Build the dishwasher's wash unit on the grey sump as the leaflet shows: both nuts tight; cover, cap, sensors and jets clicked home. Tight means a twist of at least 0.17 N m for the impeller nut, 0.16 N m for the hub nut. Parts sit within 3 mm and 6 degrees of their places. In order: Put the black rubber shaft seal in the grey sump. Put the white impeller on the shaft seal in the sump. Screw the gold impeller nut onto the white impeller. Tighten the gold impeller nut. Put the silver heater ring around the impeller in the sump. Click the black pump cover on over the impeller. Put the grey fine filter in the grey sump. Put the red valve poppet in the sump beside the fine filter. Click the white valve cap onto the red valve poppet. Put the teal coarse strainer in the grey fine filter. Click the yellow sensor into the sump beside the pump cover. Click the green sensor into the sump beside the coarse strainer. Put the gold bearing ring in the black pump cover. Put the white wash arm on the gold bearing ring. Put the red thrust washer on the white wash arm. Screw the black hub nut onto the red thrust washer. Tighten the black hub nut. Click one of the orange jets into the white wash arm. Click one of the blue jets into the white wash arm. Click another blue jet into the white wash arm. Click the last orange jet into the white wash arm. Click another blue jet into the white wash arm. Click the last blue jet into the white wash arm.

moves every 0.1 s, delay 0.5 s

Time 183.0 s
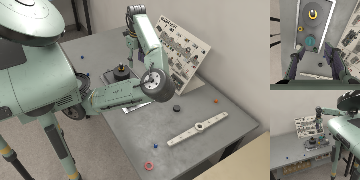C544 R502655463500600500575500566060e518617379

R525500478500518500500
R524500478500518500500
R525500477499518500500
R525500478499518500500
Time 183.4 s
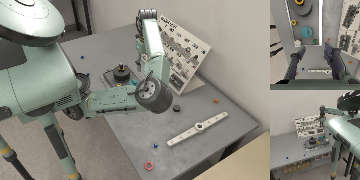C544 R513655454500600500590500543060e514617367

R525500478500518499500
R525500477500519499500
R525500477500519500500
R525500478500518500500
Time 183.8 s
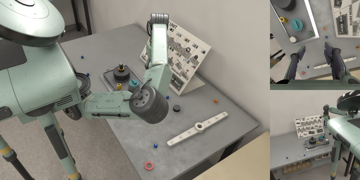C544 R524655444500600501599500516060e510618358

R525500478500518500500
R525500477499518499500
R525500478499518499500
R525500477500519500500
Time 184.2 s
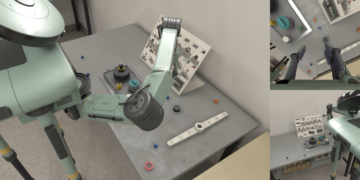C544 R535655434500600500599500488060e506618352

R525500478500518500500e499504496
R525500478500518499500e504510497
R525500478500518499500e503508497
R525500478500518500500e501502499
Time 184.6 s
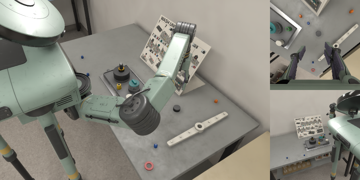C544 R546655424500600500592500462060e503617348

R524501478499518500500e500499501
R524504478499518499500
R524510479500517499500
R521520482500513500500
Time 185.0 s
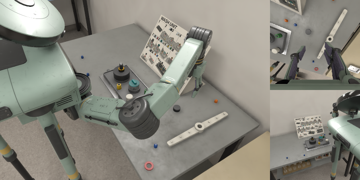C544 R557655414500600501578500437060e503619346

R517531485500508500500
R510541491
R505550495499501499500
R502553498
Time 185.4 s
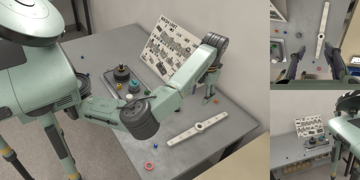C544 R568656404500600500558500418060e503620346

R500550500
R499540500
R500527500
R500513500
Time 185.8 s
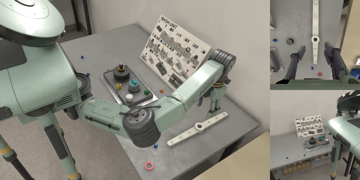C544 R574671399500600500549500413060e504626344

hold
hold
hold
R500506500
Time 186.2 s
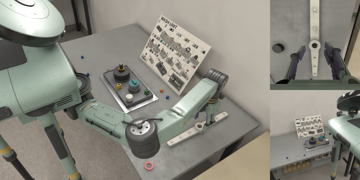C544 R574691398500600499549500413060e505635341

R500512501
R500514501
R499511501
R499508500
R500504500
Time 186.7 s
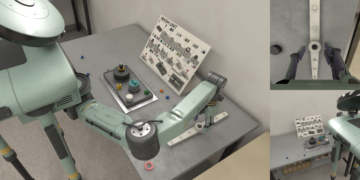C544 R574693399500600500549500413060e506637340

hold
R500501500500500500475
hold
hold
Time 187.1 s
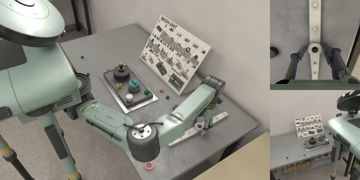C544 R574698399500600500549500413060e506639340

hold
hold
hold
hold
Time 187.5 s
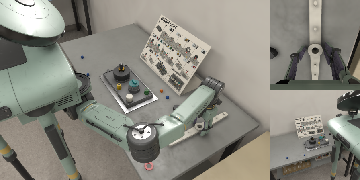C544 R574699399500600500549500413060e506640339

R500499500500500500492
R500498500
R500491500
R500483500
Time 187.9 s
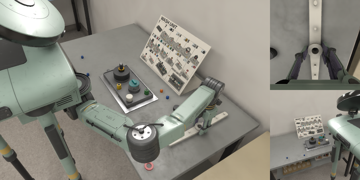C544 R574699399500600500549500413043e506640339

R500479500
R500481500
R500488500
hold
